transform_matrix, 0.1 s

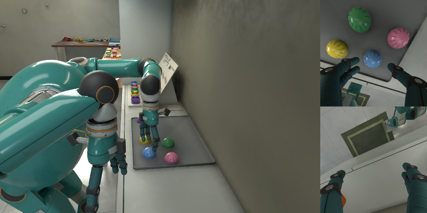R 250 -480 168, 0 0 -100, 36 93 0, 126, tips 0 -75 146, 12 74 147, -12 74 147. L 384 -121 63, 0 0 -100, 29 -96 0, 63, tips 0 41 145, 12 -40 146, -12 -39 146. Base. Camera 301 -908 543, 14 91 -38, 99 -14 2
right matrix: -0.932 0.362 -0.003 0.250 0.362 0.932 -0.001 -0.480 0.002 -0.002 -1.000 0.168; gripper: 0.126; thumb: 0.000 -0.075 0.146; index: 0.012 0.074 0.147; middle: -0.012 0.074 0.147
left matrix: 0.956 0.293 -0.001 0.384 0.293 -0.956 0.002 -0.121 0.000 -0.002 -1.000 0.063; gripper: 0.063; thumb: 0.000 0.041 0.145; index: 0.012 -0.040 0.146; middle: -0.012 -0.039 0.146
base: 0.000 0.000 0.000

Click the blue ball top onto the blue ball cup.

left matrix: 0.956 0.292 -0.001 0.383 0.292 -0.956 0.002 -0.121 -0.001 -0.002 -1.000 0.057; gripper: 0.064
